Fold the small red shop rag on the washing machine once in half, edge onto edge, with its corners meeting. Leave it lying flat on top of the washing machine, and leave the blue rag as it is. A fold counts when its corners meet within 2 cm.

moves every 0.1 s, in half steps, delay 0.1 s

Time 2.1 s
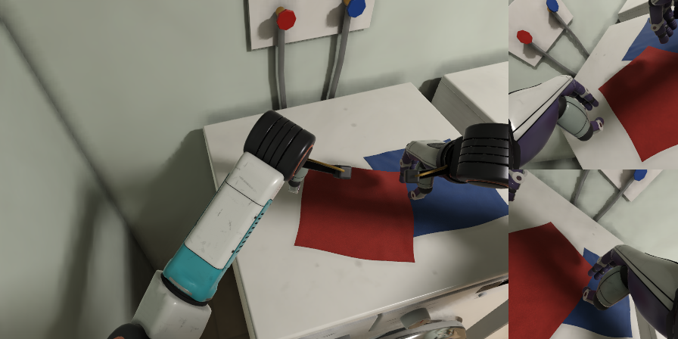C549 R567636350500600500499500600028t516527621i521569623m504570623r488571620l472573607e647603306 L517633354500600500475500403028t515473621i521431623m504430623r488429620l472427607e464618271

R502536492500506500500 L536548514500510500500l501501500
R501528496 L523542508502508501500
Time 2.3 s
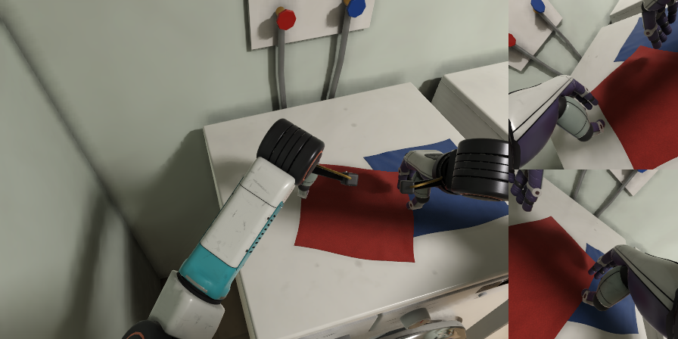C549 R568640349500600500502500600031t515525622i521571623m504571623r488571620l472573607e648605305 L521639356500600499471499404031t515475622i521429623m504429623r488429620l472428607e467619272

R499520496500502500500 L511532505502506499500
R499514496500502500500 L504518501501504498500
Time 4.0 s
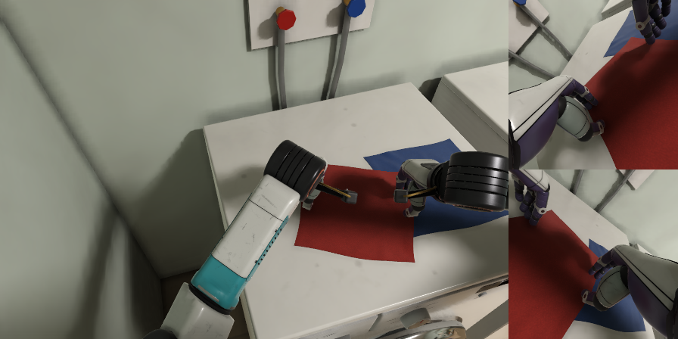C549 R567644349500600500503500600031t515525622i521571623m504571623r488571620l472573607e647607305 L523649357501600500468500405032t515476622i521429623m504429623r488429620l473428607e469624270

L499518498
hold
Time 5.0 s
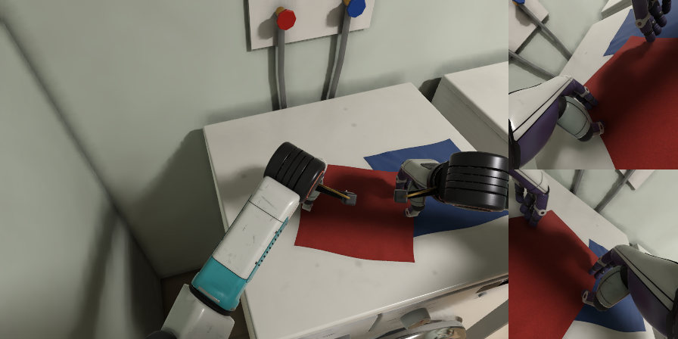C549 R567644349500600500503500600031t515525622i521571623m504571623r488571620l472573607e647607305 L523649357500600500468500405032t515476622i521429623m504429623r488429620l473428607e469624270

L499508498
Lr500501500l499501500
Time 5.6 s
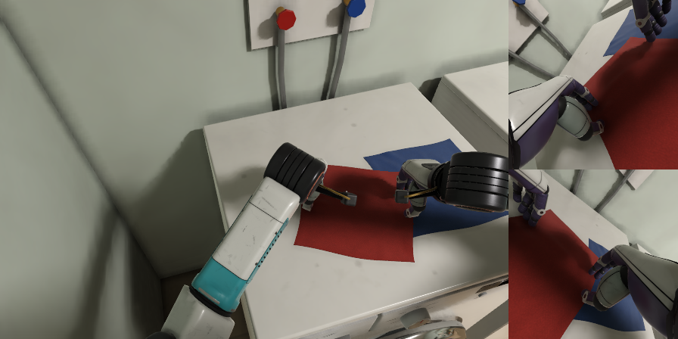C549 R567644349500600500503500600031t515525622i521571623m504571623r488571620l472573607e647607304 L523649357500600500468500405025t515473622i521432623m504433623r488433620l472434607e469624269

Lt500496500i500504500m500505500r500506500
Lt500496500i500505500m500505500r500506500l500503500
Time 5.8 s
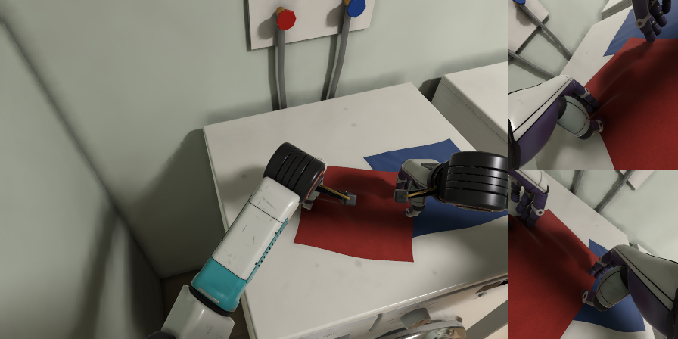C549 R567644349500600500503500600031t515525622i521571623m504571623r488571620l472573607e647607305 L523649357500600500468500405020t515471622i521435623m504436623r488437620l472437607e469624269

Lt500496500i500505499m500505500r500506500l500502500
Lt500496500i500505499m500505500r500506500l500502500
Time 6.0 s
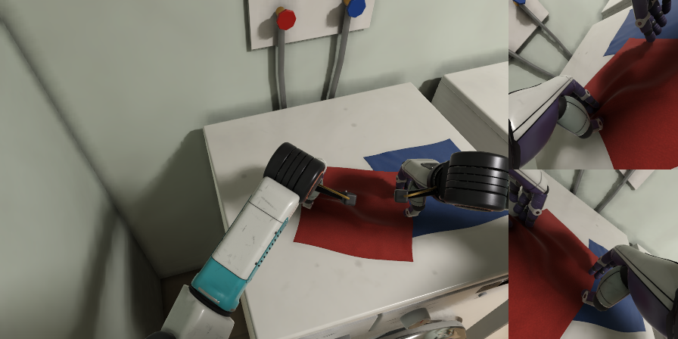C549 R567644349500600500503500600031t515525622i521571623m504571623r488571620l472573607e647607305 L523649357500600500468500405015t515469622i521437623m504440623r488441620l472438607e469624270

Lt500496500m500505500r500506500l500503500
Lt500496500i500501500m500505500r500506500
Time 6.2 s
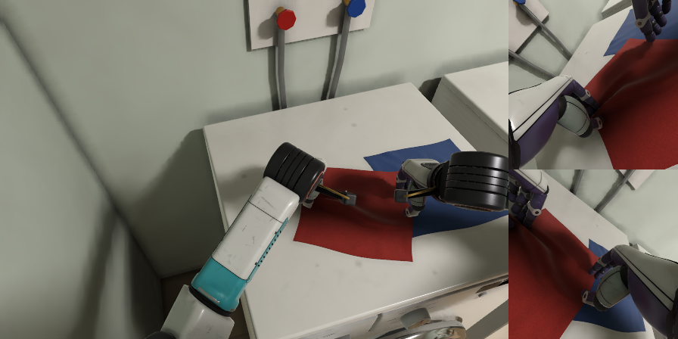C549 R567644349500600500503500600031t515525622i521571623m504571623r488571620l472573607e647607305 L523649357500600500468500405010t515466622i521441622m504443623r488444620l472439607e469624270

Lt500496500m500504500r500506500
Lt500496500m500504500r500505500l501502500
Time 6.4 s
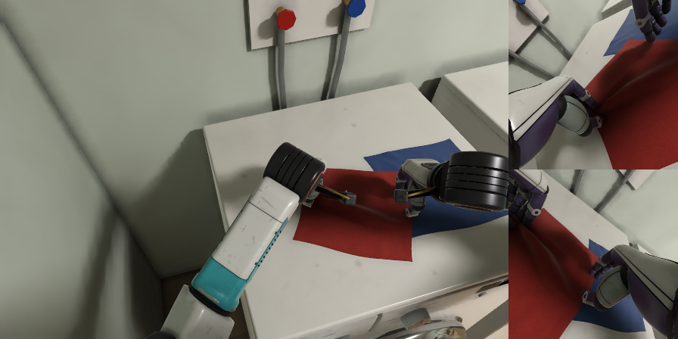C549 R567644349500600500503500600031t515525622i521571623m504571623r488571620l472573607e647607305 L523649357500600500468500405006t515464622i521441622m504446623r488448620l472441607e469624270

Lt500495500i500503499m500504500
Lt500495500i500505499m500505500l500503500
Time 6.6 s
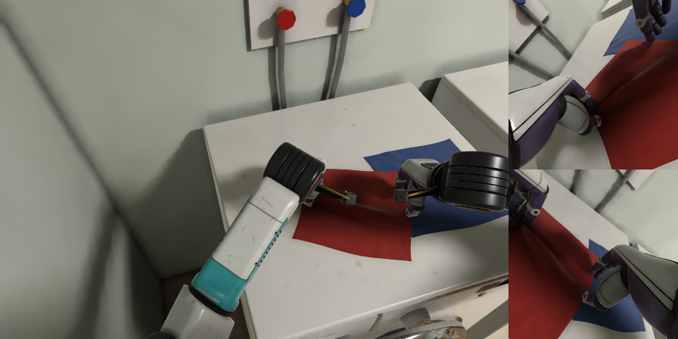C549 R567644349500600500503500600031t515525622i521571623m504571623r488571620l472573607e647607305 L523649357500600500468500405003t515463622i521441622m504448623r488451620l472442608e469624270

Lt500495500i500503499m500504500l500504499
Lt500498500i500498501l500504499
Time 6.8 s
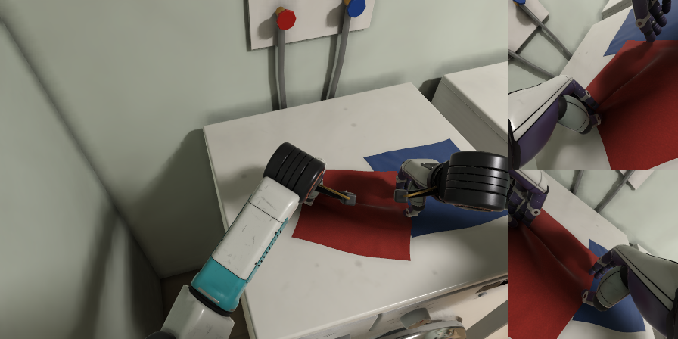C549 R567644349500600500503500600031t515525622i521571623m504571623r488571620l472573607e647607305 L523649357500600500468500405000t515462622i521444621m504449623r488452620l472444607e469624270

Lt500499499i500501500m500501499l500504499
Li500504499l500499500
hold
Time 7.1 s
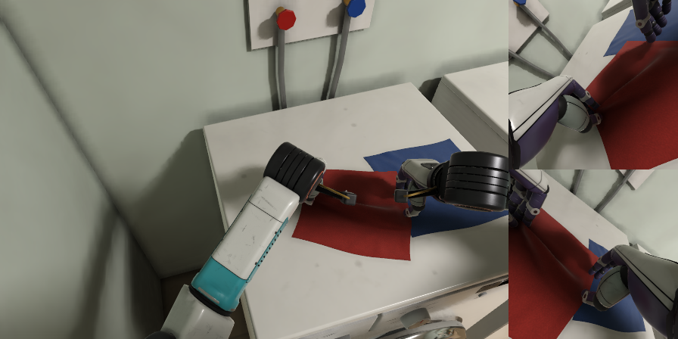C549 R567644349500600500503500600031t515525622i521571623m504571623r488571620l472573607e647607305 L523649357500600500468501405000t515462622i521443622m504450623r488452620l472448606e469624270

Li500505499
Lt500499500i500505499
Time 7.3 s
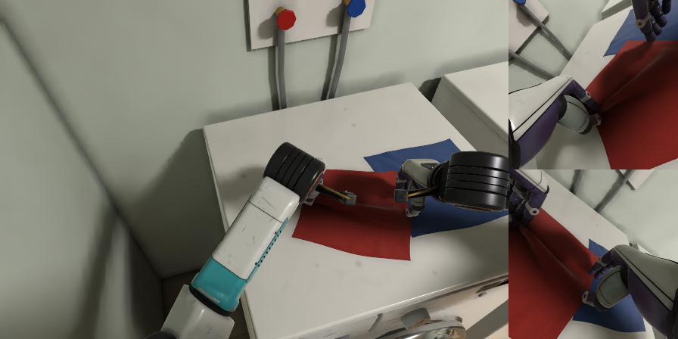C549 R567644349500600500503500600031t515525622i521571623m504571623r488571620l472573607e647607305 L523649357500600500468501405000t515462622i521447621m504450623r488452620l472445607e469624269

Li500505498l500499501
Lt501495498i499502499l500501500
Lt502487495i499506498m500504498l500504499
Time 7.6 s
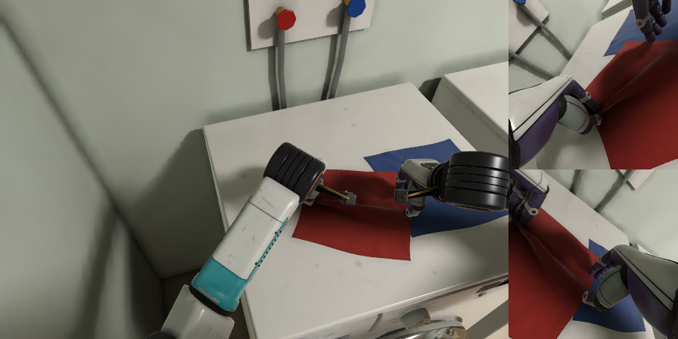C549 R567644349500600500503500600031t515525622i521571623m504571623r488571620l472573607e647607305 L523649357500600500468501405000t515462622i522448620m504449623r488452620l472445607e469624269

Lt503480491i499510496m501506497l500505499
Lt503478490i499511496m501507497
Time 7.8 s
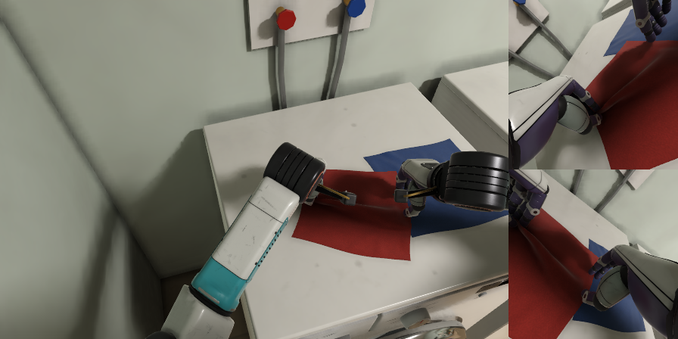C549 R567644349500600500503500600031t515525622i521571623m504571623r488571620l472573607e647607305 L523649357500600500468501405000t515462622i521448620m504450623r488452620l472448606e469624269

Lm501506497
hold
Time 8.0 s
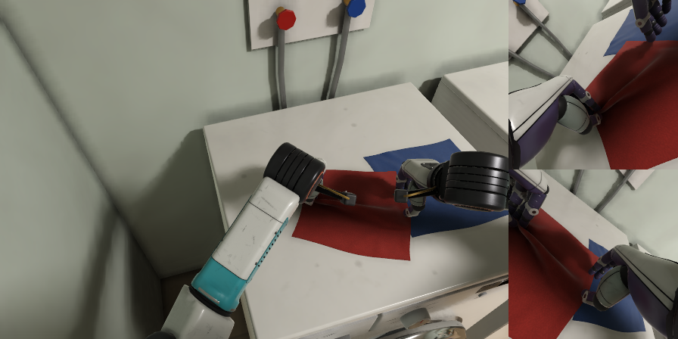C549 R567644349500600500503500600031t515525622i521571623m504571623r488571620l472573607e647607305 L523649357500600500468501405000t515461622i521448620m504450623r488452620l472450606e469624269

hold
R494500500 L494504498
R485500502 L485500500
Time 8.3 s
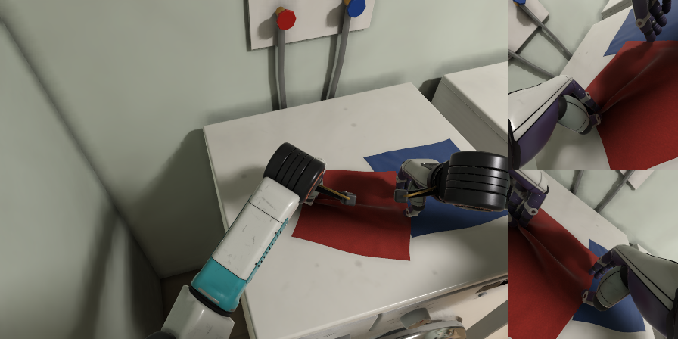C549 R567644349500600500503500600031t515525622i521571623m504571623r488571620l472573607e647607305 L523649357500600500468501405000t515461622i521448620m504450623r488452620l472450606e469624269

R470498504 L470498504
R457498505 L457496507
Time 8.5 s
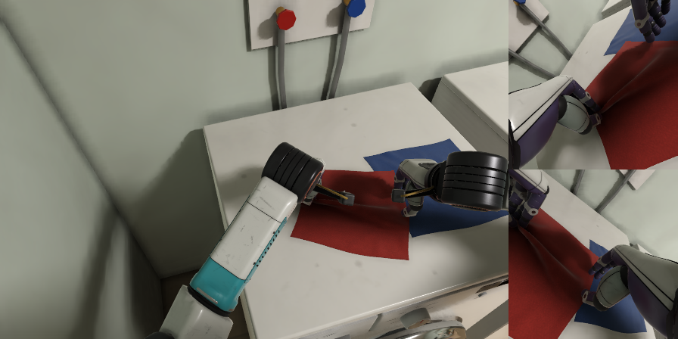C549 R565644349500600500503500600031t515525622i521571623m504571623r488571620l472573607e644608306 L520649357500600500468500405000t515461622i521448620m504450623r488452620l472450606e467624269

R452498508 L452494508
R450498509e451500520 L450496508
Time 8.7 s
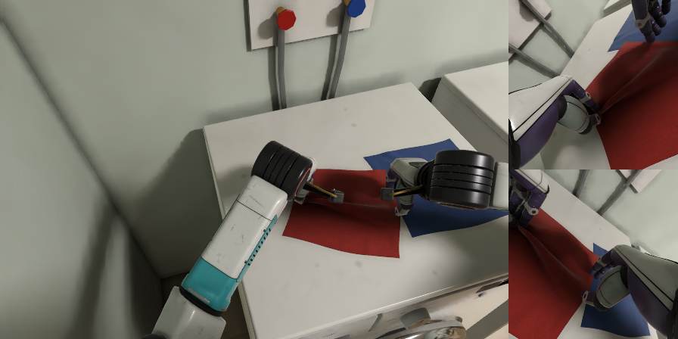C549 R560644350500600500503500600031t515525622i521571623m504571623r488571620l472573607e638608308 L515648358500600500468500405000t515461622i521448620m504450623r488452620l472450606e465623268

R452498508 L452498508
R455498507 L454498509
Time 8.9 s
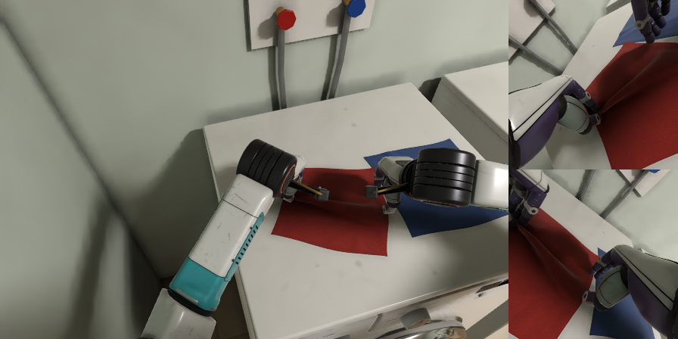C549 R554644351500600500503500600031t515525622i521571623m504571623r488571620l472573607e633608311 L510648359500600500468500405000t515461622i521448620m504450623r488452620l472450606e463621267

R465500505 L465498505
R481498503 L479498503
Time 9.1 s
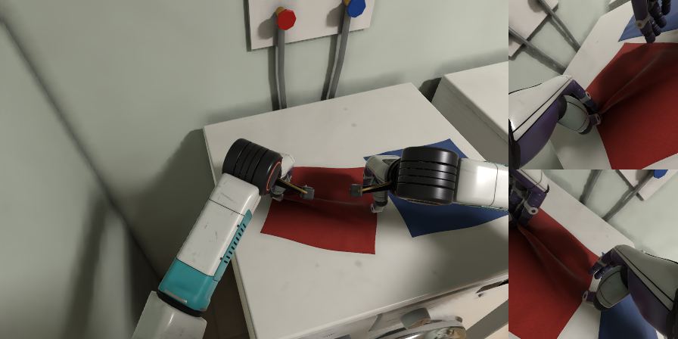C549 R549644352500600500503500600031t515525622i521571623m504571623r488571620l472573607e629609312 L505648360500600500468500405000t515461622i521448620m504450623r488452620l472450606e462621266

R492498500 L491498502
hold
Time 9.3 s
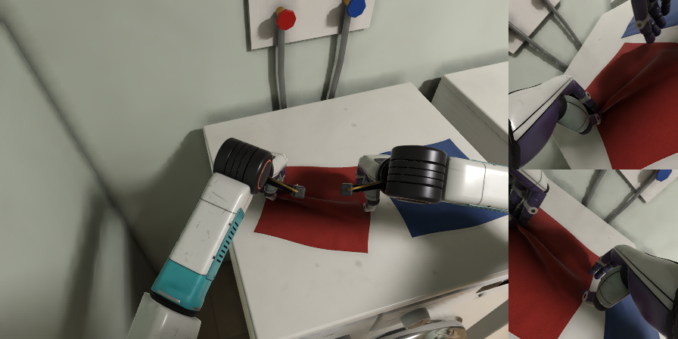C549 R548643352500600500503500600031t515525622i521571623m504571623r488571620l472573607e628609312 L503648360500600500468500405000t515461622i521448620m504450623r488452620l472450606e461621266

R500500500
hold
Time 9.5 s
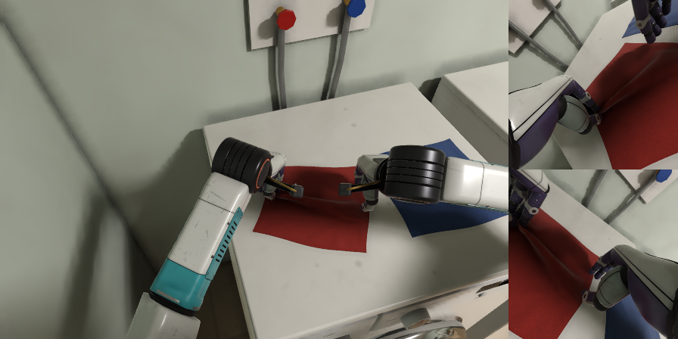C549 R548643353500600500503500600031t515525622i521571623m504571623r488571620l472573607e628609312 L503648361500600500468500405000t515461622i521448620m504450623r488452620l472450606e461621266

hold
R500502500
R497514503
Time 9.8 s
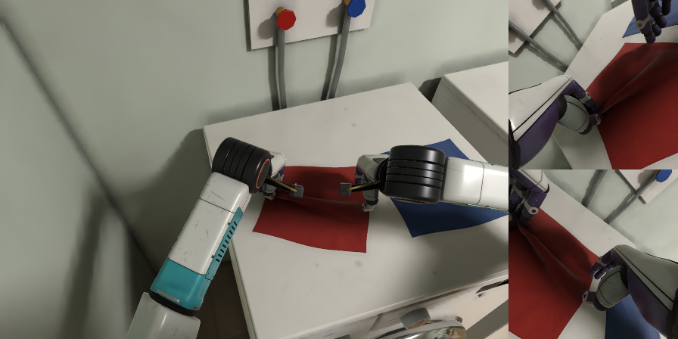C549 R548644353500600500503500600031t515525622i521571623m504571623r488571620l472573607e628609312 L503648361500600500468500405000t515461622i521448620m504450623r488452620l472450606e461621266

R494526507
R495530505
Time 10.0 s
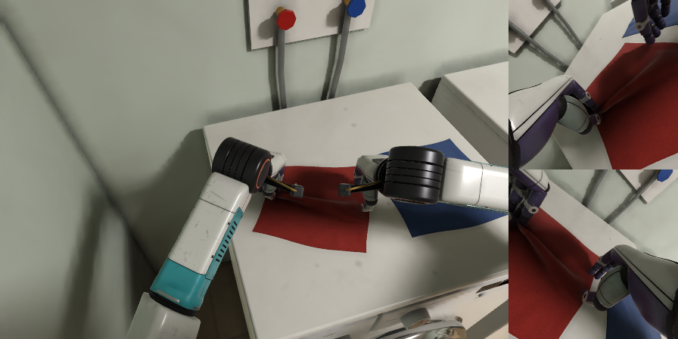C549 R547646353500600500503500600031t515525622i521571623m504571623r488571620l472573607e627610312 L503648361500600500468500405000t515461622i521448620m504450623r488452620l472450606e461621266

R497528503
R499524502
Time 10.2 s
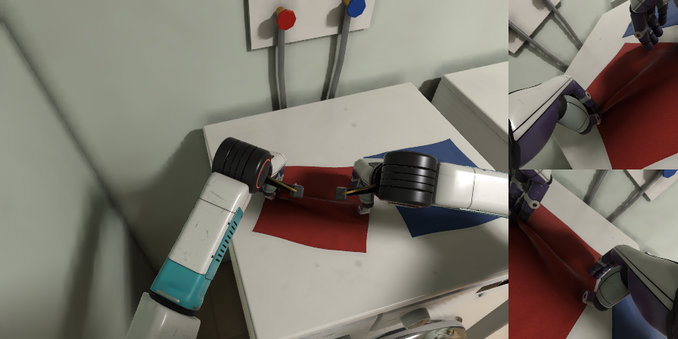C549 R546649354500600500503500600032t515524622i521571623m504571622r488571620l472573607e627611311 L503648361500600500468500405000t515461622i521448620m504450623r488452620l472450606e461621266

R501524498
R501522498m500501501
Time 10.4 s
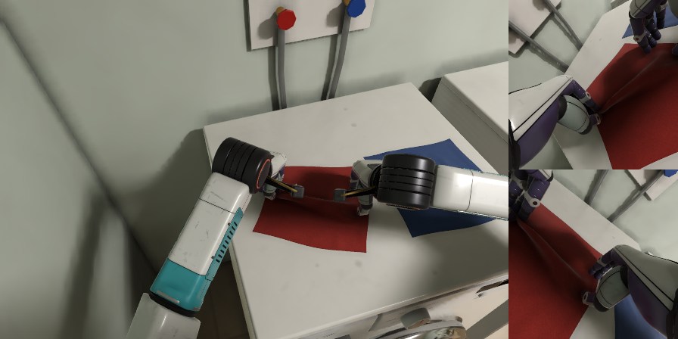C549 R546649354499600500503500600032t514523621i521571623m504570622r488571620l472573607e627611311 L503647360500600500468500405000t515461622i521448620m504450623r488452620l472450606e461621266

R501518498t501503500i500499500r500497500l500497500 L499502502
R502514499t501508498i500496499m500499500r500495500l500495500
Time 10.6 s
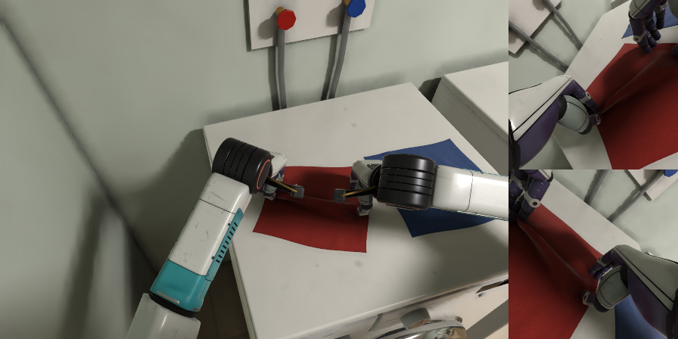C549 R546649354499600500503500600032t514523621i521571623m504570622r488571620l472573607e627611311 L503648360500600500468500405000t515461622i521448620m504450623r488452620l472450606e461621266

R501512498t502514497i500493499m500498500
Rm500498500l500497500
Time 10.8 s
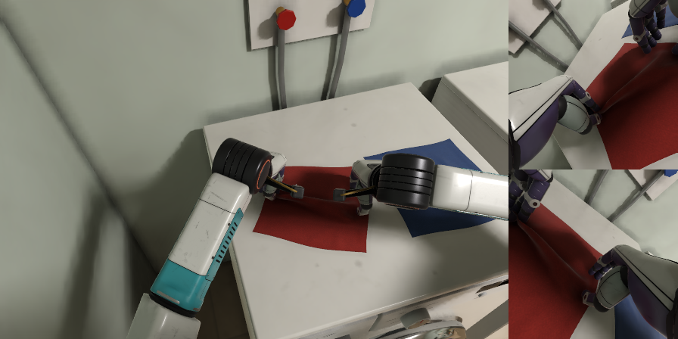C549 R546649354500600500503500600026t515527620i521569622m504569622r488568620l472570607e627612311 L503648360500600500468500405000t515461622i521448620m504450623r488452620l472450606e461621266

R501510496t501506499r500498500
Rt500499501i500499500m500499501r500497500l500498500
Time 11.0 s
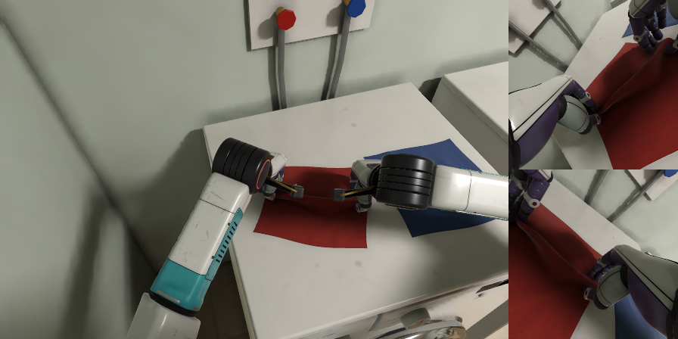C549 R546649354500600501503499600016t516536619i521565622m504568621r488566620l472568607e627612311 L503648360500600500468500405000t515461622i521448620m504450623r488452620l472450606e461621266

Rt499496502l500497500
Rt499495502i500501501r500498500
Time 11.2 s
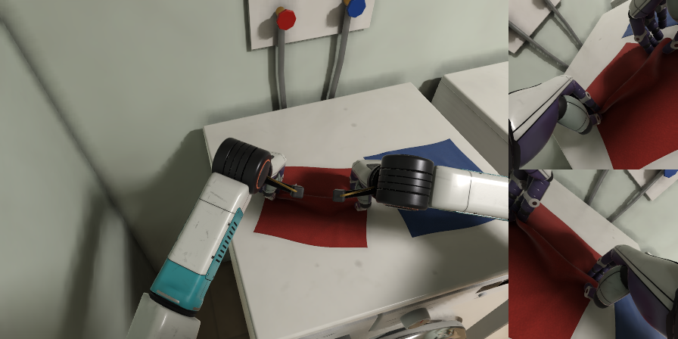C549 R546649354500600501503499600016t516535619i521564622m504567621r488565620l472567608e627612311 L503648360500600500468500405000t515461622i521448620m504450623r488452620l472450606e461621266

Rr500498500l500498500
Rt499496501l500498500
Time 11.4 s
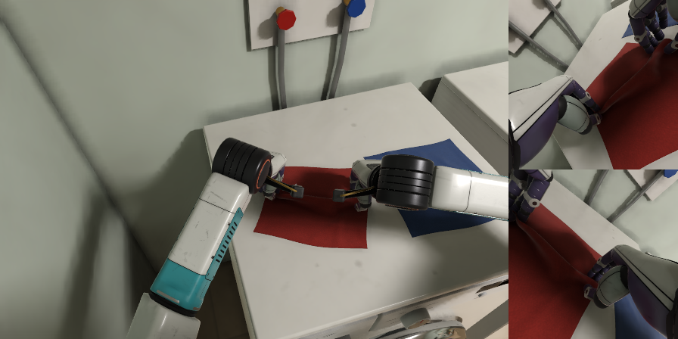C549 R546649354500600501503499600017t516534620i521565623m504567622r488564620l472565608e627612311 L503648360500600500468500405000t515461622i521448620m504450623r488452620l472450606e461621266

Rm500499501r500498500
Rl500498500
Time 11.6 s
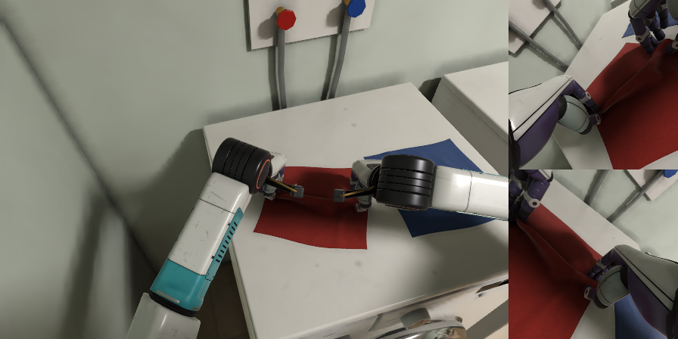C549 R546649354500600501503499600018t515532620i521565623m504566622r488562620l472564608e627612311 L503648360500600500468500405000t515461622i521448620m504450623r488452620l472450606e461621266

Rt500497501
Rt500500501i500499500
Rt501507498i500495499m500498500r500499500
Rt501515495i499491498m500496499
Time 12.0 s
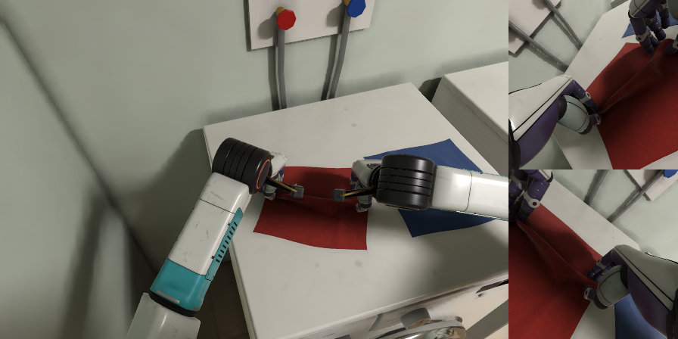C549 R546649354500600501503499600018t515532621i521565623m504565622r488561620l472563608e627612311 L503648360500600500468500405000t515461622i521448620m504450623r488452620l472450606e461621266

Rt502517494i499490497m500494499r500499500l500499500
R501510496r500499500
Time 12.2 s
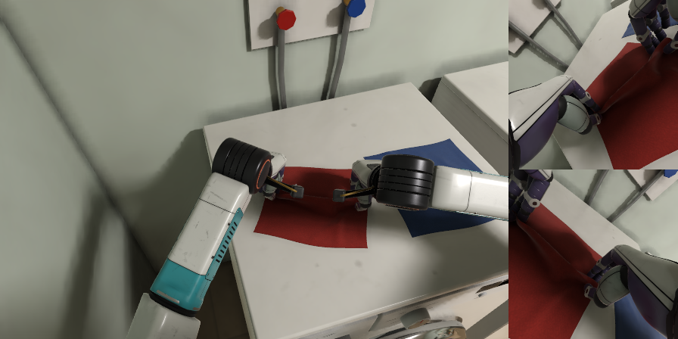C549 R546649354500600501503499600005t516541618i521559622m504562621r488561620l472563608e627612311 L503648360500600500468500405000t515461622i521448620m504450623r488452620l472450606e461621266

Ri500494499m500497500r500498500l500498500
hold
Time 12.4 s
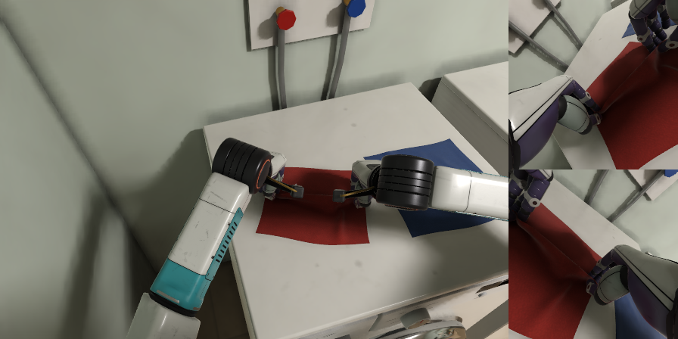C549 R546649354500600501503499600000t517544617i520559621m504559620r488560620l472562608e627612311 L503648360500600500468500405000t515461622i521448620m504450623r488452620l472450606e461621266

Rt501507497i500493498m500498500r500498500l501498500
Rt501510496i500491497m500497500r500496500l501496500
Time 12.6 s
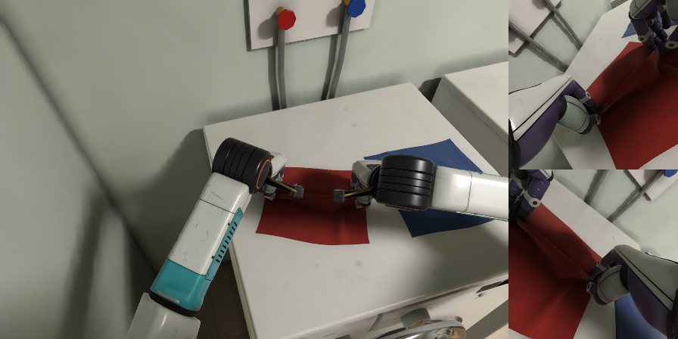C549 R546649354500600501503499600000t517544618i521558622m504558620r488559620l472561608e627612311 L503648360500600500468500405000t515461622i521448620m504450623r488452620l472450606e461621266

R501508496m500497500 L500498500
R501500496 L498490499502500501500
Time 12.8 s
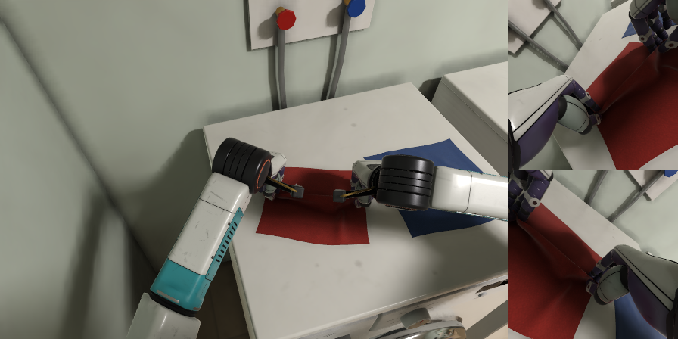C549 R546649354500600501503499600000t517544617i521558622m504557621r488557620l473559608e627612311 L503648360500600500468500405000t515461622i521448620m504450623r488452620l472450606e461621266

R501486498501500498500l500499500 L498478501
R501464502504500499500 L498462506504500499500
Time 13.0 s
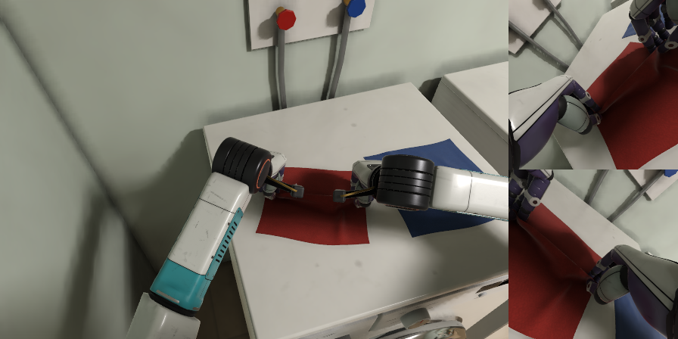C549 R546649354500600500503500600000t517545617i521559622m504557621r488555620l473557607e627611311 L503647360500600501468501405000t515461622i521448620m504450623r488452620l472450606e461620266

R504444509506500500500 L501448511507500498500
R505432522509500498500 L503440521509500498500
